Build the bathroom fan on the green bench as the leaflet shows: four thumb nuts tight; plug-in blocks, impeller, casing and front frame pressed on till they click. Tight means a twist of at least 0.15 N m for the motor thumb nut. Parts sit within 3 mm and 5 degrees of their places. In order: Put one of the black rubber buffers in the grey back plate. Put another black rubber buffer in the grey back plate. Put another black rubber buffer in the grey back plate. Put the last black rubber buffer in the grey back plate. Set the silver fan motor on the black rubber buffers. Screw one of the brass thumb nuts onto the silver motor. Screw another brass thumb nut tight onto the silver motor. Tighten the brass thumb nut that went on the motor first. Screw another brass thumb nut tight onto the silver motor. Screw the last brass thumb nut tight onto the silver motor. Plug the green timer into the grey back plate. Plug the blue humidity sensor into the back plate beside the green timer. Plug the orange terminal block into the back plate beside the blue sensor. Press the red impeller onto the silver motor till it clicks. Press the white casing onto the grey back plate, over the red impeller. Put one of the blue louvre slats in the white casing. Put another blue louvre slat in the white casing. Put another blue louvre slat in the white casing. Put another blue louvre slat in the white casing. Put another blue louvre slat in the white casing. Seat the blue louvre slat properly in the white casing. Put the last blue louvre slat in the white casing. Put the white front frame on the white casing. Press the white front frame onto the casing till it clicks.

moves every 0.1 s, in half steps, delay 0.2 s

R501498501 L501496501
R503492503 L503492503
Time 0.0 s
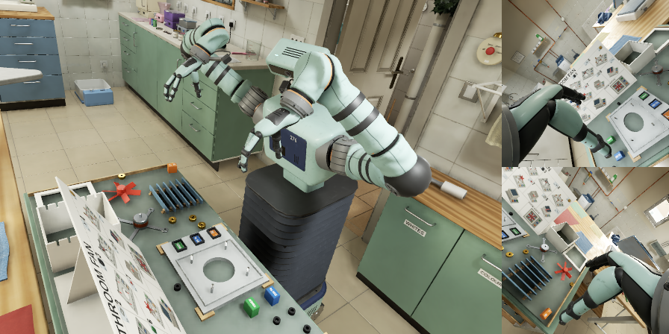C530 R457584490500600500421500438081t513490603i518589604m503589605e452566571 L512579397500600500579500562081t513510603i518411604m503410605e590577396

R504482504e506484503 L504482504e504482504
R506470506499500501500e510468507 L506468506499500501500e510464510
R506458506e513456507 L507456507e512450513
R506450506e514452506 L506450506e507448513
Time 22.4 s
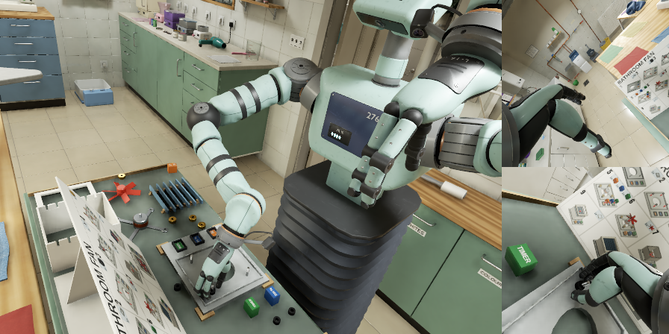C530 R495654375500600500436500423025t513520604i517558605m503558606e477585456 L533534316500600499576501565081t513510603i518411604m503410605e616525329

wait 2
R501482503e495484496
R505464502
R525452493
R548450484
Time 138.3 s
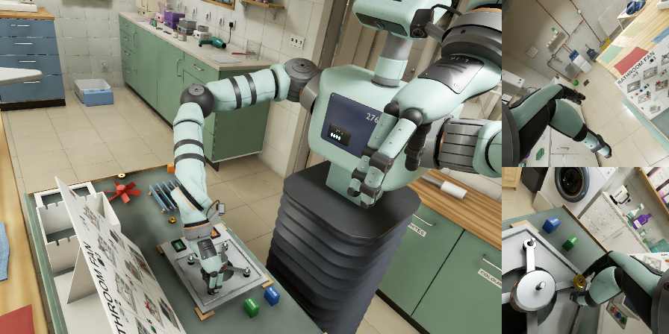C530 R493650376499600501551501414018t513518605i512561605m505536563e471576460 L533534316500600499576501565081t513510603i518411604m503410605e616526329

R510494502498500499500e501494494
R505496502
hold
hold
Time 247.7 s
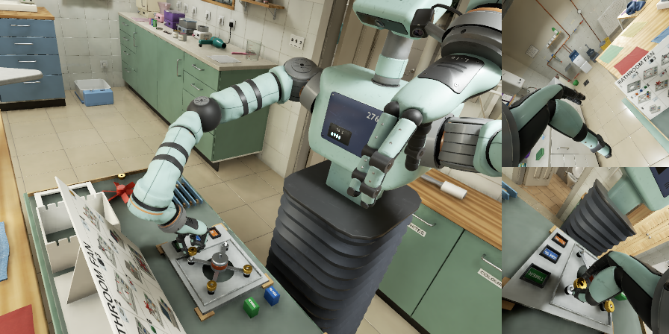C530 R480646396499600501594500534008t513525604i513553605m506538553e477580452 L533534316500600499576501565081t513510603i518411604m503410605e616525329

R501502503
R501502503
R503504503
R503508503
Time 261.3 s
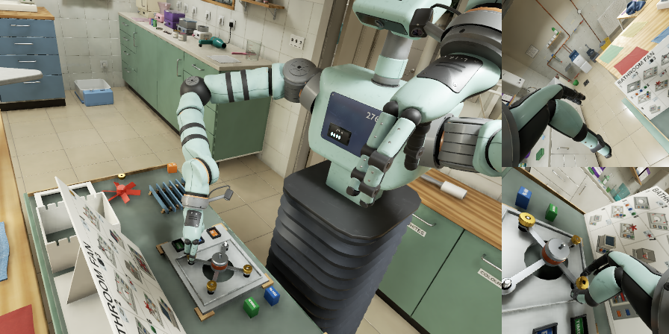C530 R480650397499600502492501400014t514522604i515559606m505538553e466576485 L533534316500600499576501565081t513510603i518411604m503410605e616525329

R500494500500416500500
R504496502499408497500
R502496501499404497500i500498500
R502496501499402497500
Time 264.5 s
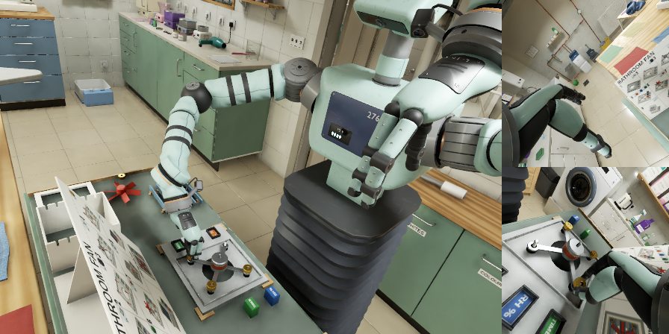C530 R479650396500600500553500415006t513527604i513554605m506537554e468581482 L533534316500600499576501565081t513510603i518411604m503410605e616525329

R498498505500560500500t501521492i505474489
R499496508500558500500t501523491i505473488
R497498507500558500500t501523490i506472487
R497498507499558502500t500522491i505473488
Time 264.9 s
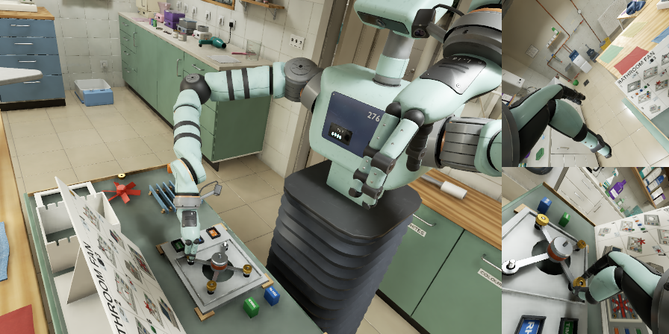C530 R479650396500600501511501401006t514527604i513554605m506537553e466576485 L533534315500600500576501565081t513510603i518411604m503410605e616525329

R497496507499560502500t500520492i505475489
R497496507499562502500t499519493i504476490
R499498508499564502500t499517494i504478491
R499498508499570502500t499515495i503479492
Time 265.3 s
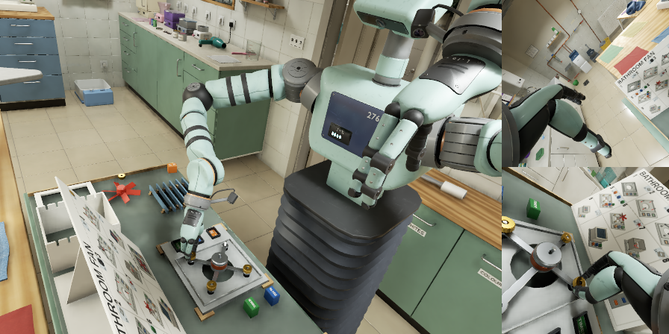C530 R479649396500600501473501404006t514527604i513554605m506537553e468583488 L533534315500600500576501565081t513510603i518411604m503410605e616525329

R499498506499576502500t500516494
R501498507501584503500t501517494i500478491
R502498505501588503500i501478491e532550442
R502496505501562503500
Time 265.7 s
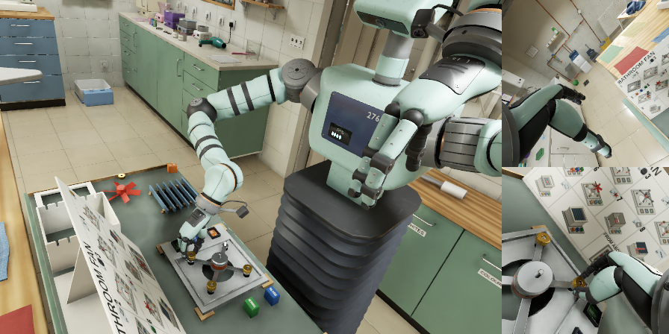C530 R480649396501600499423500436006t513527604i515554606m506537553e472592484 L533534315500600499576501565081t513510603i518411604m503410605e616525329

R501496507501526503500t500516494i504480492
Rt500515495i503481493
Rt500514495i502482493
Rt500516494i502481492
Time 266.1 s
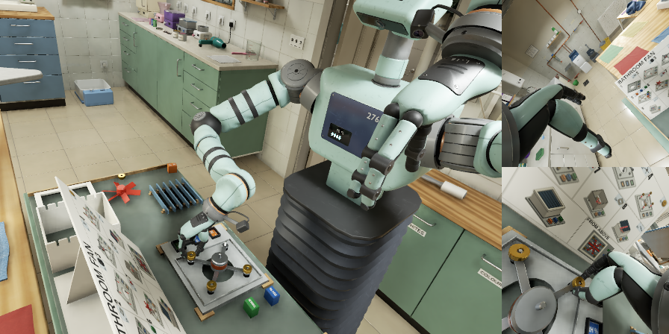C530 R480649396500600500406500467006t514526604i515553606m506537553e477600476 L533534315500600500576501565081t513510603i518411604m503410605e616525329

R500498504502496501500t499507498i501491497
R501498503500486500500t499500500i501500500
R501498503500458500500t500499500i500501500
R501498503502426501500t500498500i501501500
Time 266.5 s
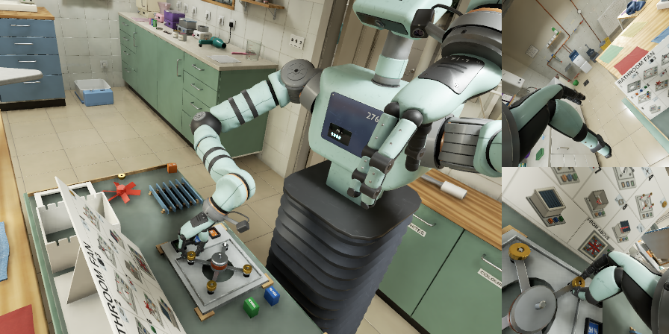C530 R480649396499600500406499466007t514526604i515554605m506537553e477600476 L533534316500600499576501565081t513510603i518411604m503410605e616525329

R501498503501408498500t500498500i500501500
R501498503501400498500t500496500i501502500e469438545
R501496503500400500500t500497500i501502500
R501496503501400498500
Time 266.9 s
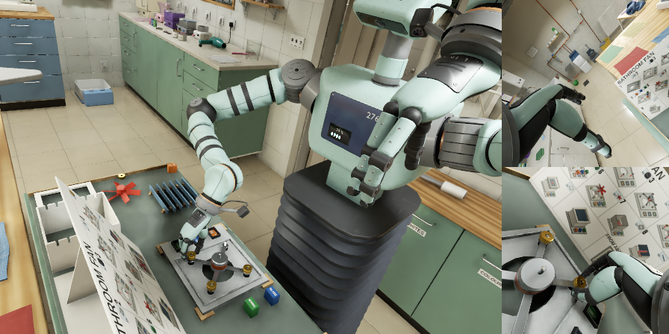C530 R480650397500600501439501421011t514524604i515558606m506537553e472593484 L533534316500600499576501565081t513510603i518411604m503410605e616525329

R501496503499406497500
R499494502499418497500e482424470
R497496501500424500500t500499500i499499500
R496496500500420500500t499499500i498499500m500499504
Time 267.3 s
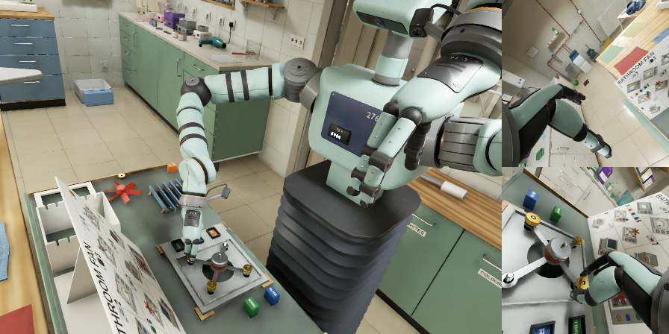C530 R480650397499600501507501400015t514521604i516560606m506537553e467578487 L533534316500600499576501565081t513510603i518411604m503410605e616525329

R500494500499412497500m500500505
R504494502500406496500i499499499m500500505
R504496502499402497500
R502498501500402500500
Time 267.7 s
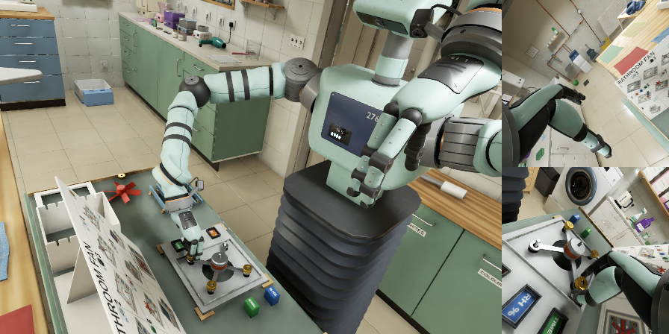C530 R479650397499600501557502418015t514520604i514560606m506537556e467576481 L533534316500600499576501565081t513510603i518411604m503410605e616525329

R502498501502402501500m500500502
R502496501502402501500i499500500m500500503
R502496501502404501500
R502496501503414503500
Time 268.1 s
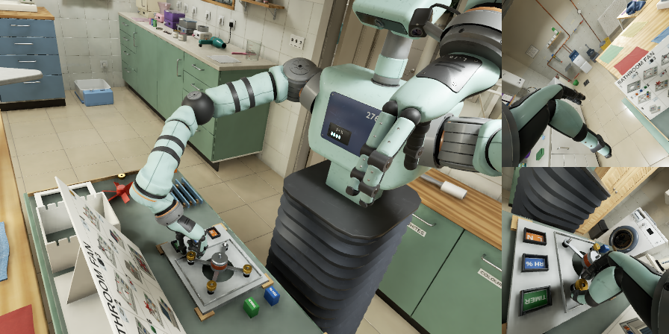C530 R480650397500600499599500487015t513520604i514559605m506537560e471582466 L533534316500600499576501565081t513510603i518411604m503410605e616525329

R501496503503430503500m500500501
R501496503501460503500
R501498503501486503500
hold
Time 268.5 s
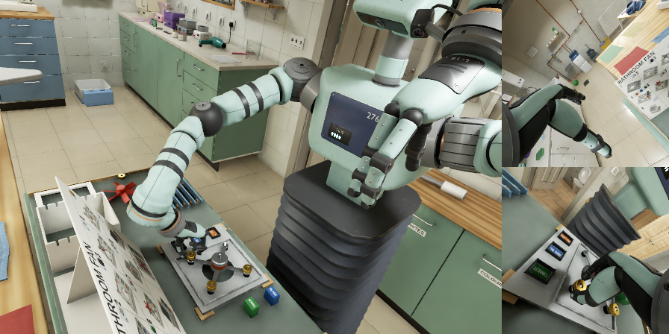C530 R480649396501600499590499543015t513520604i513559605m506537562e479583450 L533534315500600499576501565081t513510603i518411604m503410605e616525329

hold
R499498502501502503500t499502500i500499500
R499498502501506503500t499504500i500496500
R501496503500512500500
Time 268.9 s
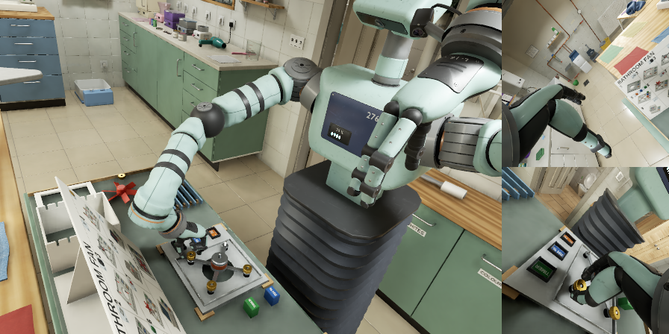C530 R480650396500600500589500546015t513520604i513559605m506537562e480583449 L533534316500600499576501565081t513510603i518411604m503410605e616525329

R501496503500524500500t500504500i500496500
R499498502500550500500t500499500i500499500
R500498500498576499500t501512497i502489497m500500499
R499496502498588499500t503527488i504474488m500500497
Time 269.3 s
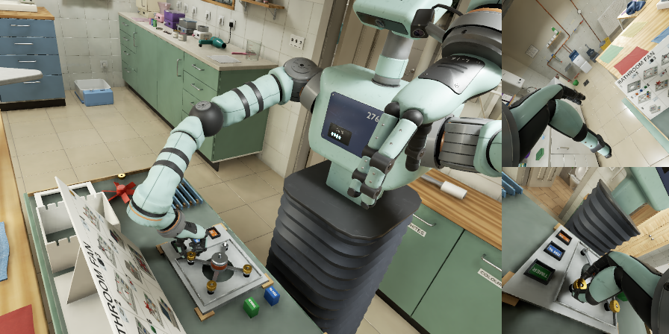C530 R480650396499600501595501531010t513524604i513555605m506537562e479583450 L533534315500600499576501565081t513510603i518411604m503410605e616525329

R497496501498588499500t506539478i508463477
R497496503498582499500i506463476m500500497
R498496504497576501500m500500497
R497496501497568501500
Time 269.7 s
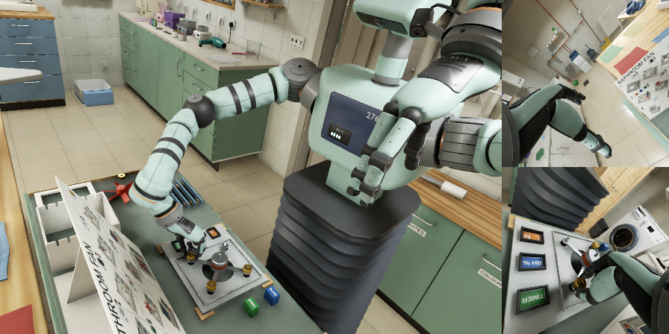C530 R479650396499600501595501469005t511527603i514553605m506537559e472584465 L533534316500600499576501565081t513510603i518411604m503410605e616525329

R497496503498562499500t507535480i506464478m500500497
R497496503498560499500t506532482i505467481e489482541
R496496505498560499500t505529485i505469484m500500498
R496496505498560499500t505527487i504471486m500500498
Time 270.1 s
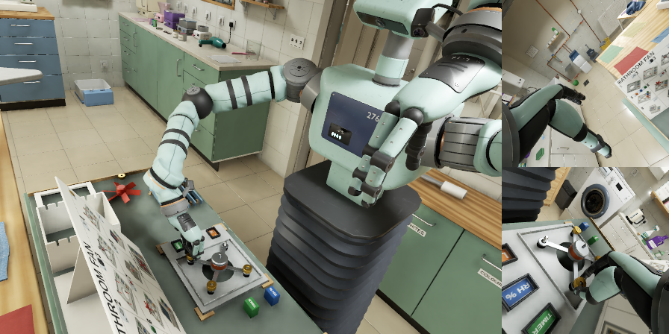C530 R479650396499600501572501431005t512528603i514554605m506537556e469583478 L533534316500600499576501565081t513510603i518411604m503410605e616525329

R496496505499560502500t504525489i504472487
R498496505499558502500t503523490i504474488m500501498
R499496506500558500500t501522491i504475489
R499498506500558500500t500520492i504476490
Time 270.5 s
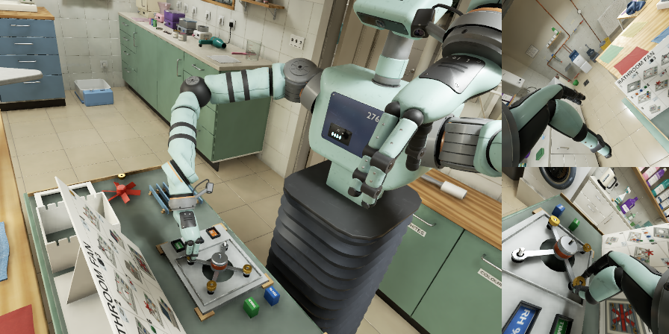C530 R479650396499600501530501404005t515528603i513554605m506537554e467577484 L533534316500600499576501565081t513510603i518411604m503410605e616525329

R497498507499558502500
R497496507499560502500
R497496507499562502500t500522491i505474489
R498496505499562502500t499523490i505473487
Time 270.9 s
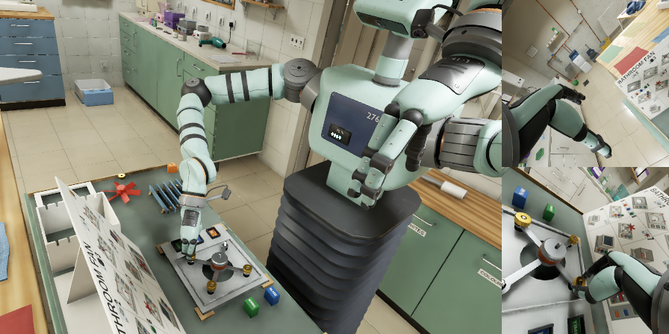C530 R479650396500600501487501401006t516528604i513554605m506538553e467579487 L533534315500600500576501565081t513510603i518411604m503410605e616525329

R499498508499566502500i505472487
R499498506499572502500i505473487
R499496506499578502500t499524489i505471486
R500496504499584502500t499525488i504471485
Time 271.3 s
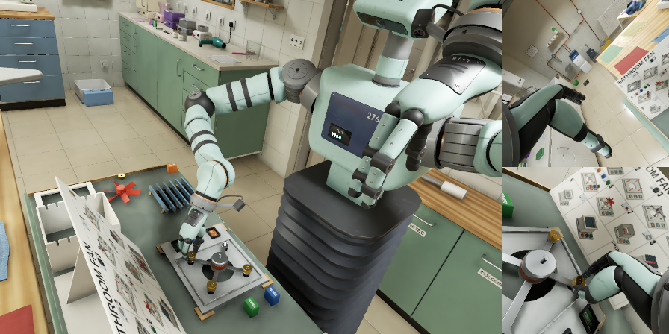C530 R479650397500600500442500419006t516528604i514554605m506538552e470588487 L533534315500600499576501565081t513510603i518411604m503410605e616525329

R500498504501582503500
R500496504501552503500
Rt500529486i504470484
Rt502531484i505468482
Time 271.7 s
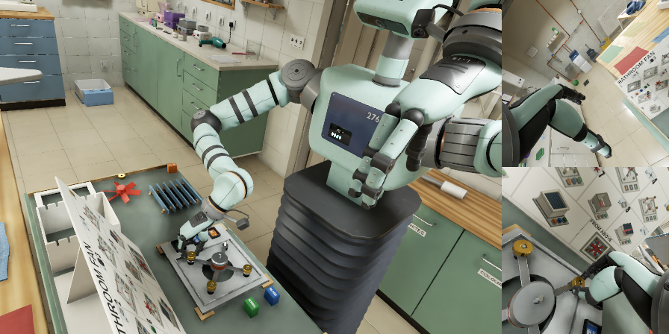C530 R480650397500600500407500464006t514527604i514553605m506538552e476599477 L533534315500600499576501565081t513510603i518411604m503410605e616525329

hold
Rt501524490i503475489
R500496504500492500500t500509497i501491497
R501498503500478500500t500499500i501500500
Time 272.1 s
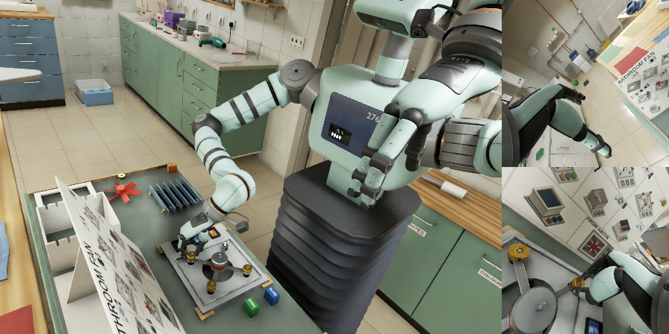C530 R480650396499600500405499468006t513527604i514553605m506538552e478601476 L533534315500600499576501565081t513510603i518411604m503410605e616525329

R501498503500448500500t500499500i501501500
R501498503500418500500t499498500i501501500e466448548
R501498503501402498500t499498500i500501500
R501496503501398498500t499497500i500502500
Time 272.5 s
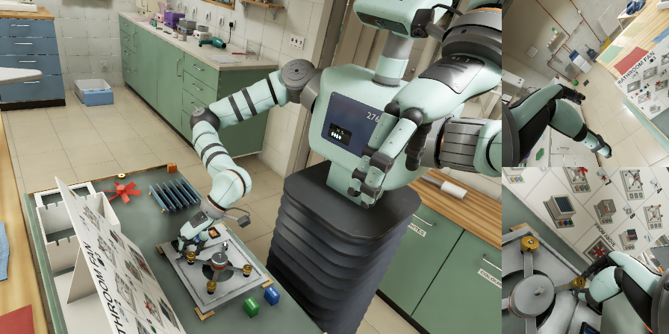C530 R480650396499600500418500443010t514525604i514556605m506538552e476598479 L533534316500600499576501565081t513510603i518411604m503410605e616525329

R503496503499400497500t500498500
R503496503499400497500i501500499
R502494501499408497500i501499499e478420481
R499494502498418499500i501497499
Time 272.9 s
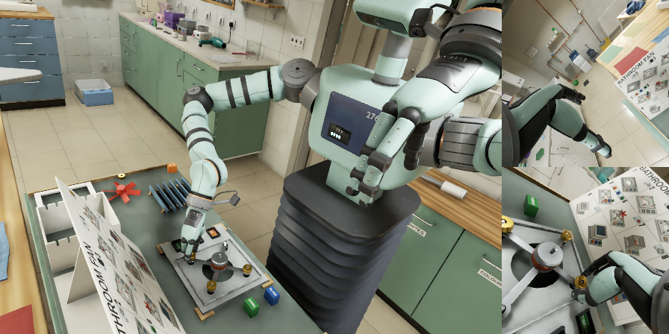C530 R480650397499600502478502403014t513522604i514560606m506538552e469585488 L533534316500600499576501565081t513510603i518411604m503410605e616525329

R496494500498422499500
R496494498498416499500
R500492500498406499500i500497500
R501494503499402497500
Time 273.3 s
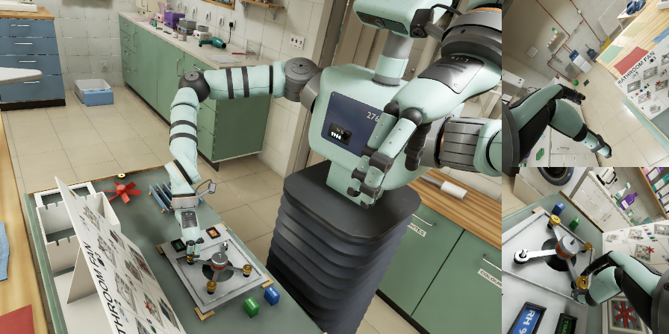C530 R479650397498600502539502408014t513522604i515559605m506538552e466573483 L533534316500600499576501565081t513510603i518411604m503410605e616525329

R502496501499402497500i500497500
R502496501501402498500
R502496501502402501500
R502498501502402501500
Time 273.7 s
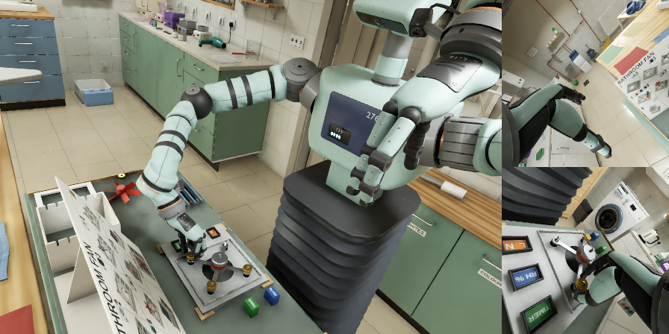C530 R479650397499600500587500450013t513522604i515557605m506538552e469581473 L533534316500600499576501565081t513510603i518411604m503410605e616525329

R502496501501408503500t500498500i499501500m500499502
R502496501501422503500m500499505
R499498502503442503500i499502500m500499506
R498496504503470503500i499501500m500500505
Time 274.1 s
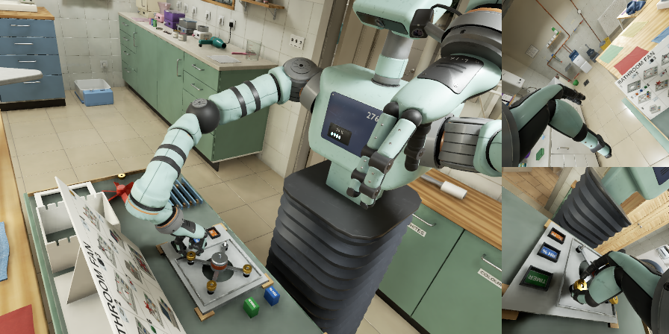C530 R480650396501600499596500527013t513521604i515557605m506537554e476583455 L533534316500600499576501565081t513510603i518411604m503410605e616525329

Ri499501500m500500504
Rm500500503
hold
R501498503t499503501i499497501m500500502
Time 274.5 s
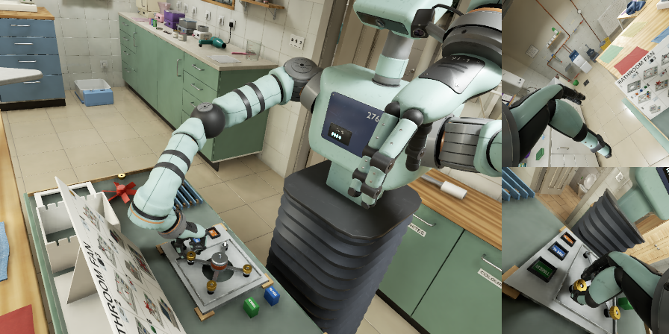C530 R480650396500600500589500546014t513520604i513558605m506537560e480583448 L533534316500600499576501565081t513510603i518411604m503410605e616525329

R502498501499502502500
R502498501500508500500t500504500i500495500
R501496503500516500500i500495499
R501496503500530500500t501515496i502484495m500500499
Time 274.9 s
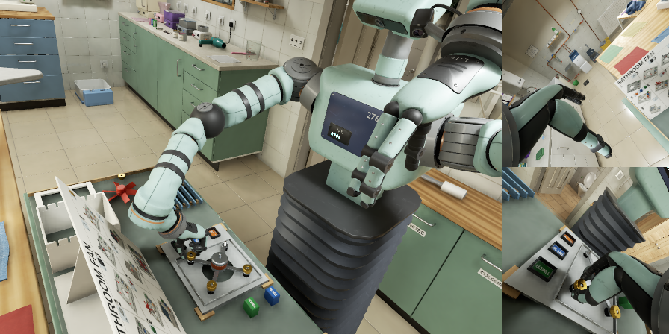C530 R480650396499600500590501544011t512523605i513556606m506537562e480583448 L533534316500600499576501565081t513510603i518411604m503410605e616525329

R502498501498558499500t503527489i505473488m500500497
R499498502498580499500t505536481i508465479
R497496501498588499500t505533483i507468482m500500497
R497496501498586499500t504530486i506470484m500500497
